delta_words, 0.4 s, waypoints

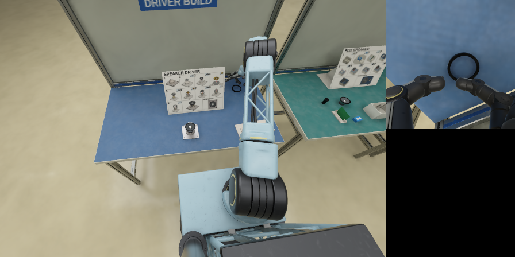R 390 857 940, 1 100 -1, -88 1 48, 18, tips 0 -22 158, 30 124 157, 0 19 160, -30 125 157. Base. Camera 917, 0 85 52, 100 0 0

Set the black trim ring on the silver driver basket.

R right 2 down 51 near 6 tipleft 1 open 1t500500500i500500500m500500500r500500501 B500500500
